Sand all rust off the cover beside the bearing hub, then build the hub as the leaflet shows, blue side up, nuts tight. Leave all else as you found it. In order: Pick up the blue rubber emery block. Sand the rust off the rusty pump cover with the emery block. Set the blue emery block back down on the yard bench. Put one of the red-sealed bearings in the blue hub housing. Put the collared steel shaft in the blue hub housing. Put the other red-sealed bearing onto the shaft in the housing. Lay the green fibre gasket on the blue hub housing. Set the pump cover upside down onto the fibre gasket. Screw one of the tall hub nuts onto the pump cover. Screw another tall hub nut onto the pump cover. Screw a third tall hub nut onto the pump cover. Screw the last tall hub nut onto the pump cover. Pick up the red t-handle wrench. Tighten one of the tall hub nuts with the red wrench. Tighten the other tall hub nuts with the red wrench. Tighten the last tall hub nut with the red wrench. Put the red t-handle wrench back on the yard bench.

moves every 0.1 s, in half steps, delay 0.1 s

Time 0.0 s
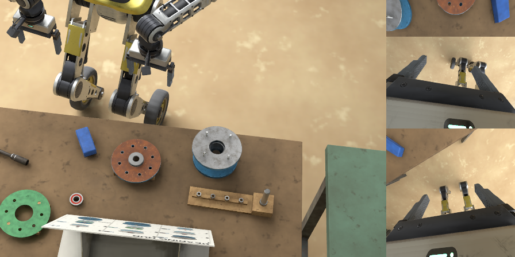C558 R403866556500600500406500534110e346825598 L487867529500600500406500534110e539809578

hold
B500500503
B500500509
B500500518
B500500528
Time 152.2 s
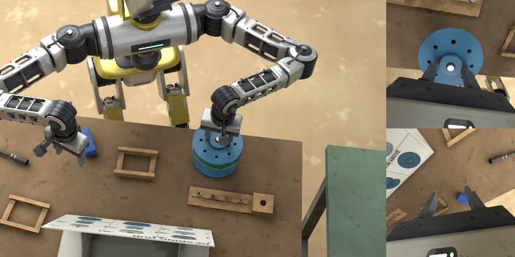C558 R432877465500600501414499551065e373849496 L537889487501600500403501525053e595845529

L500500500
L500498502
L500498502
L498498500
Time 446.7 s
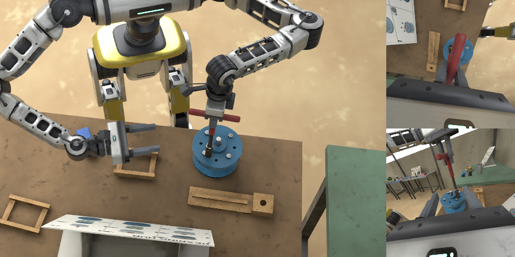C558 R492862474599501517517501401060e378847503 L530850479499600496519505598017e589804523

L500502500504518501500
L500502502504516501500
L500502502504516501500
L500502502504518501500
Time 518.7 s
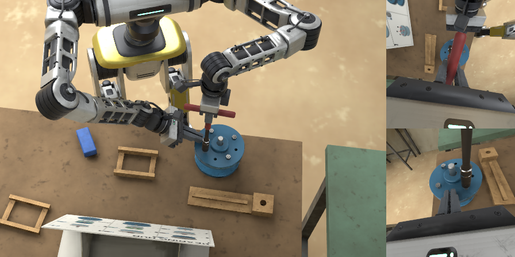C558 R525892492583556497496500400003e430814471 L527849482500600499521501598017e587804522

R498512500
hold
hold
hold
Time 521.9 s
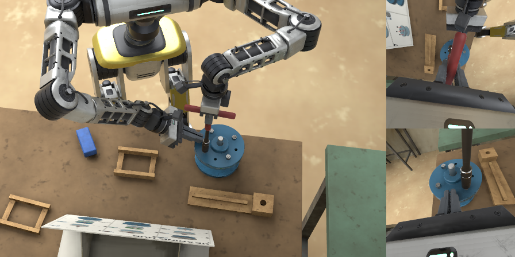C558 R525892492583555497496499400003e430815471 L527850482499600499521501598017e587805522

L498504500500498498500
L498506500500496498500
L503506497502492500500
L503506497502490500500
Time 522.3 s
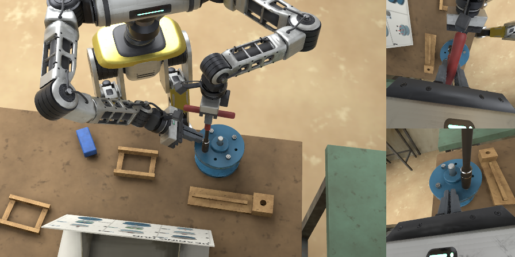C558 R525892492583555496496499400003e430815471 L527850482500600499518501598017e587804522

L502506500500490500500
L502506500500490500500
L502506500500492500500
L500502500500498498500
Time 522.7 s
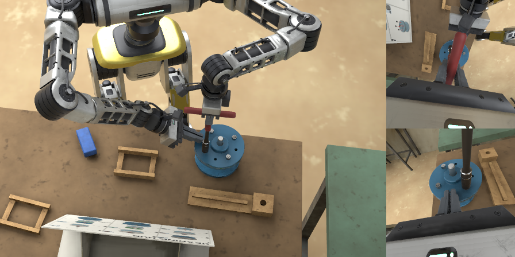C558 R525892491583555497496500400003e430815471 L527851482499600499511501599017e588805522

L500502500500506498500
L503504497502510500500
L503506497502510500500
L502508500500508500500
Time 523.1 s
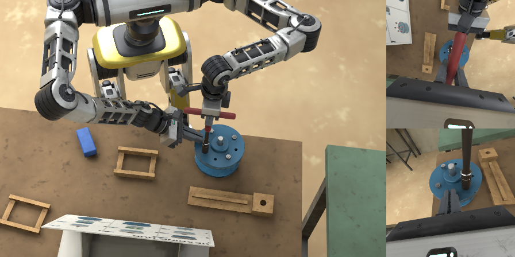C558 R525892491583555497496499400003e430814471 L527852482499600500516501599017e588806522

L500508500500508498500
L500506500500510498500
L500508500500510498500
L504508501500510500500
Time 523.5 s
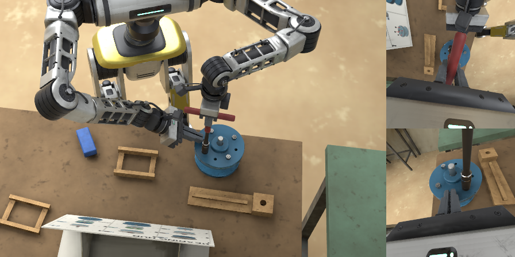C558 R525892491583555496496499400003e430814471 L527852482500600499523501597017e587806522

L504506501500508500500
L500506500500502498500
L500506500500496498500
L501506496502492499500
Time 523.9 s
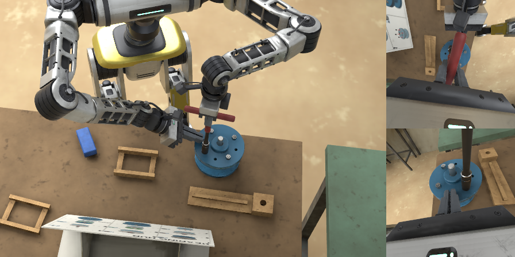C558 R525892492583555497496499400003e430815471 L527852482500600499524501597017e588806522

L505506497502492500500
L504506501500494500500
hold
hold
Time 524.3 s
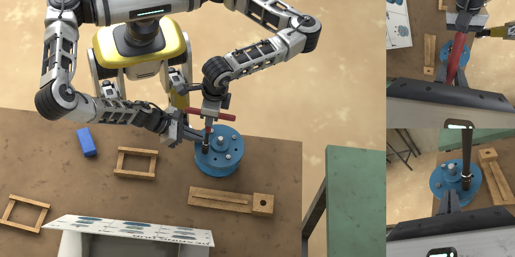C558 R525892492583555497496499400003e430815471 L527852482499600499521501598017e588806522

hold
L500502498
L502502499
hold
L502500499
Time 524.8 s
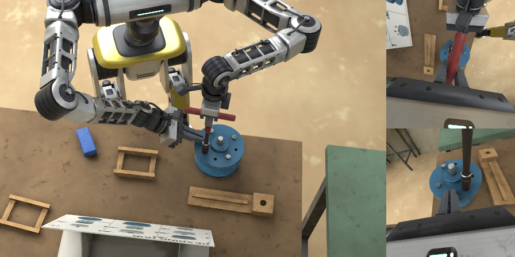C558 R525892492583555497496499400003e430815471 L527852482499600499520501598017e588806522

L500500498500500498500
hold
hold
hold
L500500498500504498500
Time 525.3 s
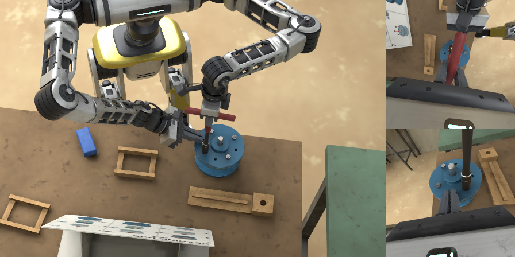C558 R525892492583555497496499400003e430814471 L527852482499600499520501598017e588806522

L502500499500508498500
L502498499500510498500
L504498499500508500500
L502498499500506498500
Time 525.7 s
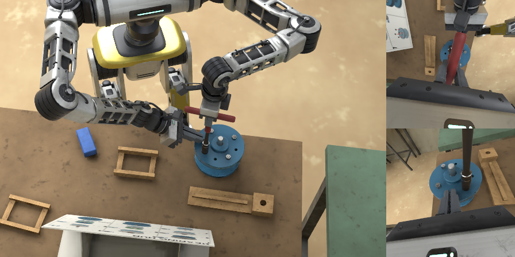C558 R525892491583555497496500400003e430814471 L527852481499600500526501597017e588807522

hold
hold
hold
L501500502499504498500
L500500502499508498500
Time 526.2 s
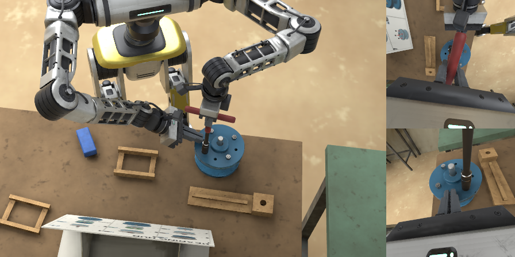C558 R525892491583555497496500400003e430814471 L527852481499600500527500596017e588807522

L500500500500512498500
L500500500500512498500
hold
hold
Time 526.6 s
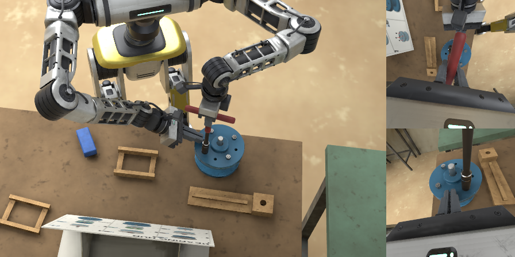C558 R525892491583555497496499400003e430814471 L527852481499600500532501595017e587807522

L500500500500508498500
L502500500500512500500
L502500500500512500500
L500500500500512498500
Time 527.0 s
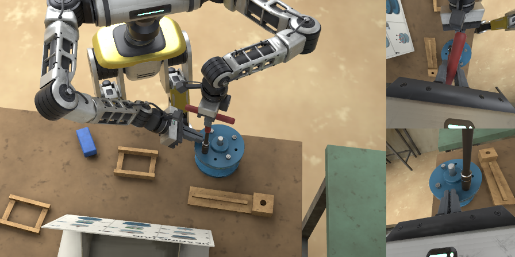C558 R525892491583555497496499400003e430814471 L527852481499600499536501593017e588807522

hold
hold
hold
L502500500500506500500
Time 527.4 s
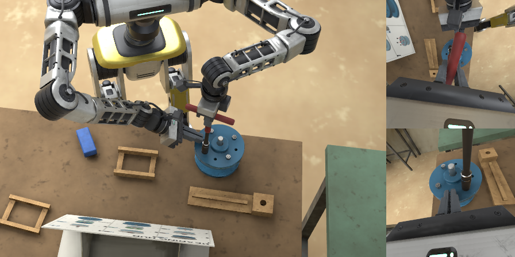C558 R525892491583555497496499400003e430815471 L527852481500600500539501592017e587807521

L502500500500510500500
L502500500500512500500
L498500500500512498500
hold
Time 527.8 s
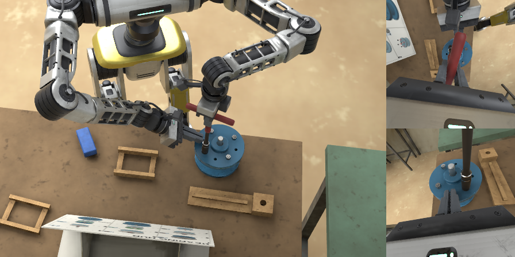C558 R525892491583555497496499400003e430815471 L527852482499600499543501590017e587807521

L502500500500506500500
hold
hold
L498500500500506498500
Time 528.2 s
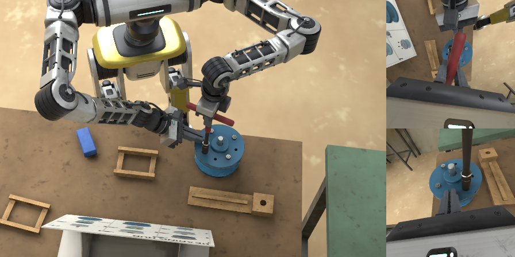C558 R525892491583555497496499400003e430815471 L527852482499600499546501589017e588807522

L498500500500510498500
L502500500500512500500
L502500500500512500500
hold
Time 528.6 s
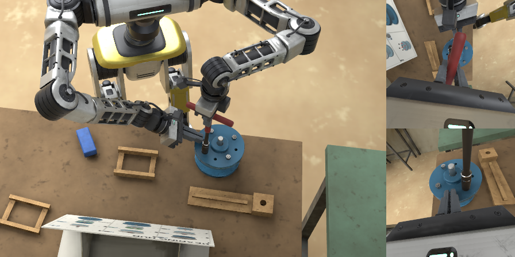C558 R525892491583555497496499400003e430815471 L527852482499600499550501587017e587807522

hold
L502500500500508500500
L502500500500512500500
L498500500500512498500
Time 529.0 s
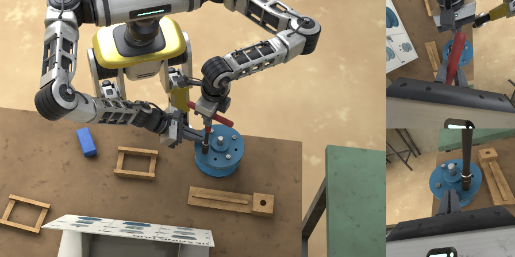C558 R525892491583555497496499400003e430815471 L527852482499600499552501585017e588807522

L498500500500512498500
hold
L502500500500506500500
hold
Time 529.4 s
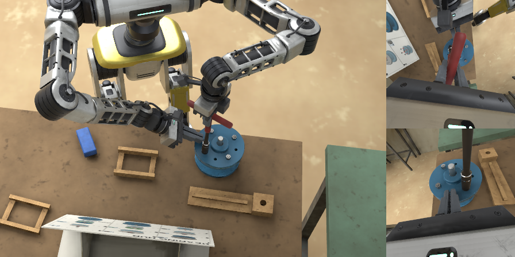C558 R525892491583555497496499400003e430815471 L527852482500600500557501582017e587807521

hold
L502500500500506500500
L502500500500510500500
L502498500500512500500
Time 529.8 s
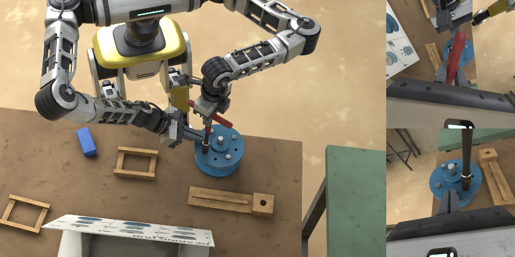C558 R525892491583555497496499400003e430815471 L527852482499600499559501581017e588808522

L500498500500512498500
hold
hold
L502498500500508500500
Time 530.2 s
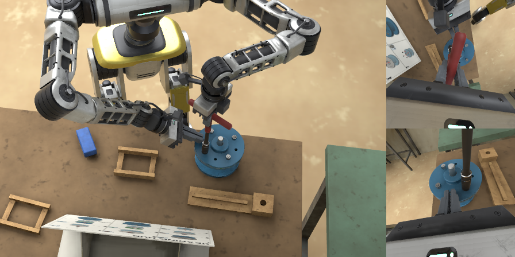C558 R525892491583555497496500400003e430814471 L527852482499600500563501578017e587808521

L502500500500510500500
L500500500500512498500
L500500500500514498500
L500500500
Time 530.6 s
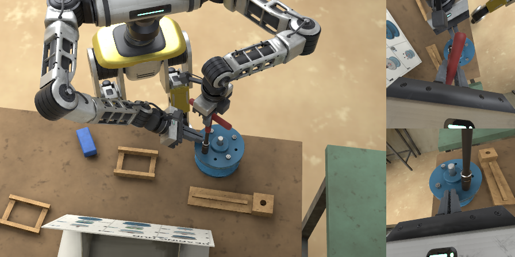C558 R525892491583555497496499400003e430814471 L527852482499600500567501575017e587808521

hold
hold
L502500500500506500500
L502500500500510500500
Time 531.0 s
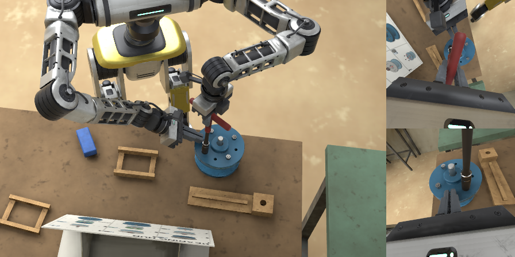C558 R525892491583555497496499400003e430814471 L527852482499600500569501573017e587808521

L502500500500512500500
L498500500500512498500
L498500500500510498500
hold
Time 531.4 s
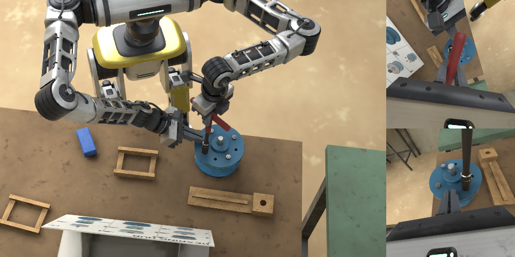C558 R525892491583555497496499400003e430814471 L527852482500600500572500569017e587808521

hold
L502500500500508500500
L502500500500510500500
L502500500500512500500
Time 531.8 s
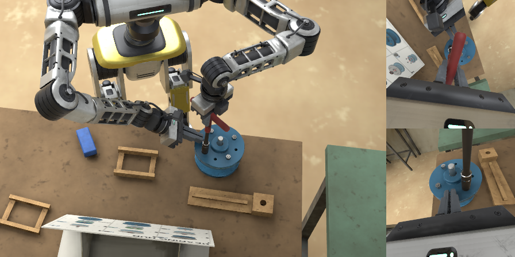C558 R525892491583555497496499400003e430815471 L527852482500600500574501567017e587808521

L502500500500514500500
Le501494502
hold
hold
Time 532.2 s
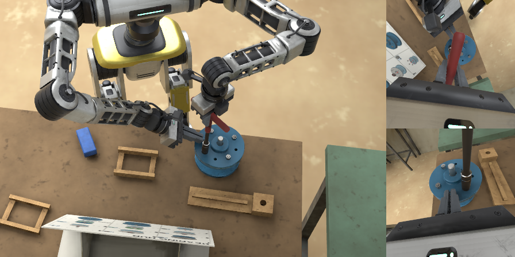C558 R525892491583555497496499400003e430815471 L527852482499600500577501564018e587808521

hold
L502498500500500500500
L502498500500494500500
L502498500500490500500
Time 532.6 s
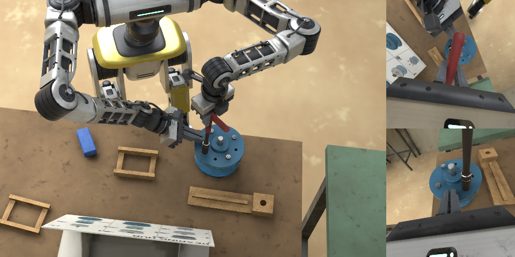C558 R525892491583555497496500400003e430815471 L527852482499600500577501564018e587808521

L500496500500490500500
L500496498
L500496498
hold
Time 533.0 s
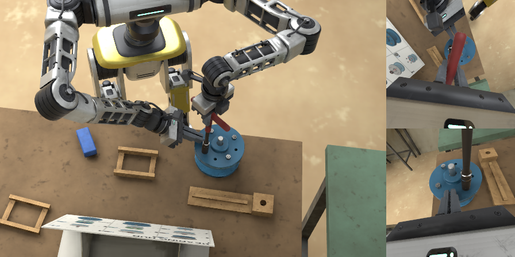C558 R525892491583555497496499400003e430815471 L527852482499600500573501568017e587807521

hold
hold
L499500498500502498500
L499500498500506498500
L500498500500510500500
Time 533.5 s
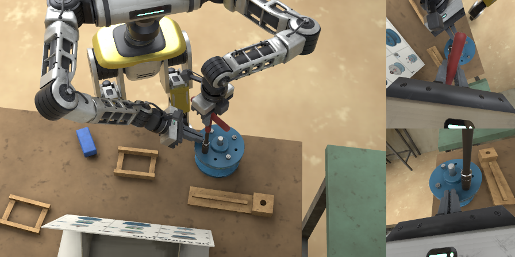C558 R525892491583555497496499400003e430815471 L527852481500600500574500567017e587807521

L501498502498508501500
L500498502498506500500
hold
hold
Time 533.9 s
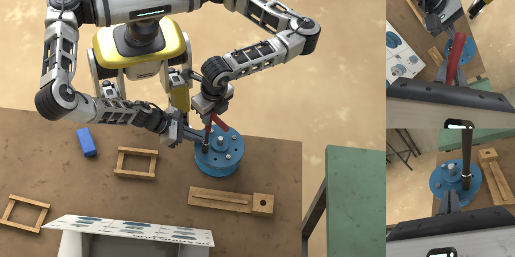C558 R525892491583555497496500400003e430815471 L527852482500600499576501565017e587807521

hold
L500498500500508500500
L500498500500512500500
L500498500500514500500
L500498500500514500500
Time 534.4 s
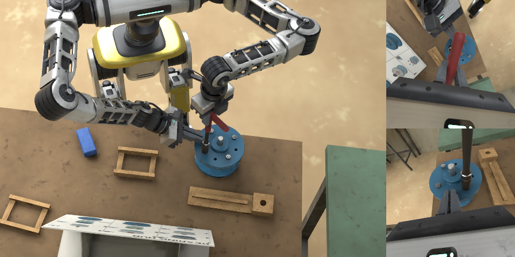C558 R525892491583555497496500400003e430815471 L527852482500600499578501562018e587808521

L502498500500512500500
hold
hold
hold
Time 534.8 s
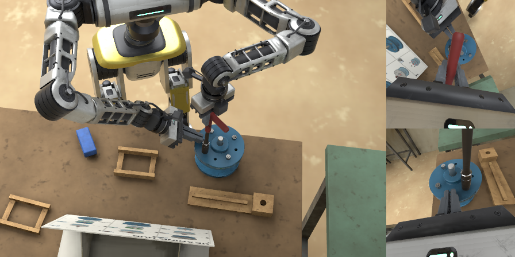C558 R525892491583555497496500400003e430815471 L527852482499600499581501559018e587808521

L502498500500508500500
L500498500500510500500
L500498500500512500500
L502498500500512500500
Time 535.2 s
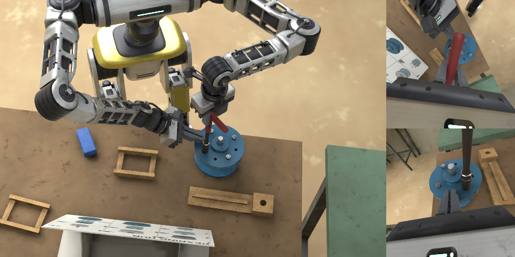C558 R525892491583555497496500400003e430815471 L527852482499600499583501556018e587808521

L502498500500510500500
hold
hold
L502498500500508500500
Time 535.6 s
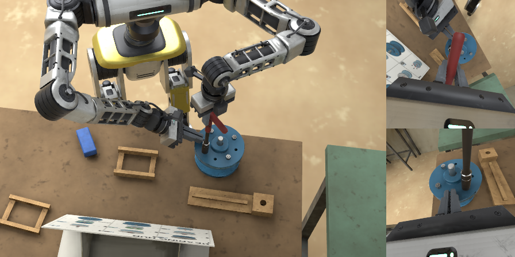C558 R525892491583555497496500400003e430815471 L527852482499600500585501553018e587808521

L500498500500510500500
L500498500500512500500
L502498500500514500500
hold
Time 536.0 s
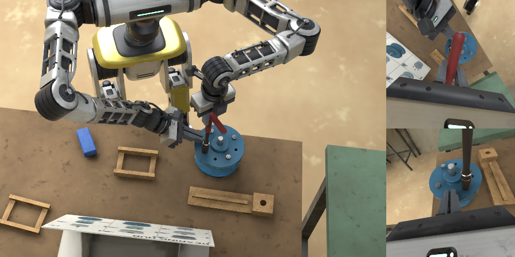C558 R525892491583555497496500400003e430815471 L527852482499600500588501548018e587808521

hold
L500498500500508500500
L500498498500512500500
L500498498500516500500
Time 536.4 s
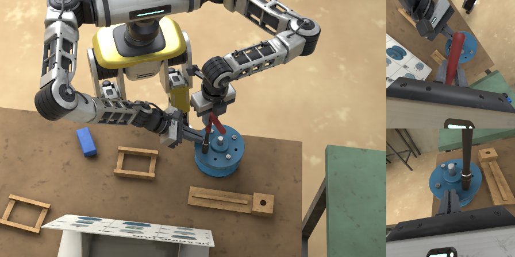C558 R525892491583555497496499400003e430815471 L527852481499600500590501545018e587808521

L500498502498516500500
hold
hold
hold
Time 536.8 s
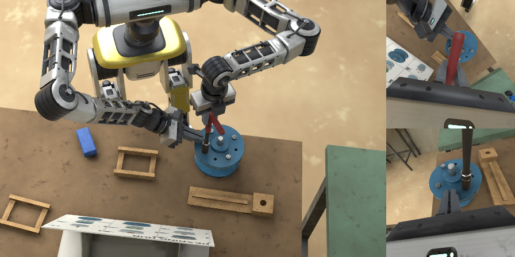C558 R525892491583555497496500400003e430815471 L527852482499600499591501541018e587809521

L502498500500512500500
L502498500500516500500
L498498500500518498500
L498498500500518498500
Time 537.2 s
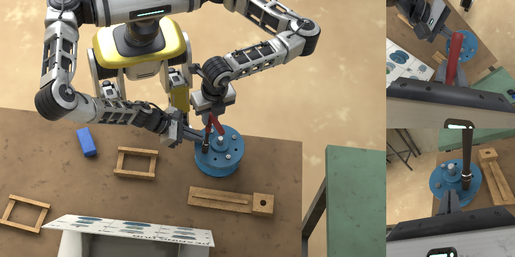C558 R525892491583555497496500400003e430815471 L527852482500600499593501536019e587809521

L500498500500516500500
hold
hold
L500498498500500500500
